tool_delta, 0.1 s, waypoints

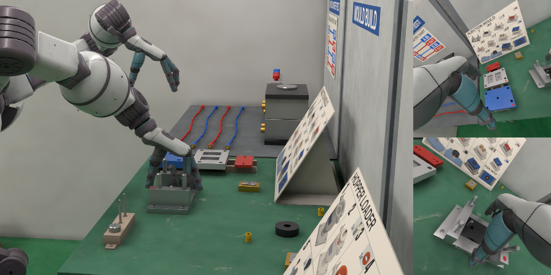R -93 532 1545, 0 100 -1, 99 0 -13, 85, tips 21 -13 152, 22 129 153, 9 54 94. L -177 306 1841, 0 100 0, -99 0 -13, 119, tips 21 14 152, 30 -130 154, 6 -130 154. Camera 1381, 0 25 97, 100 1 0

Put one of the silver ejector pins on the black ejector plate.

R487495452501501499471t500520502i500479502m500500500 L500500500
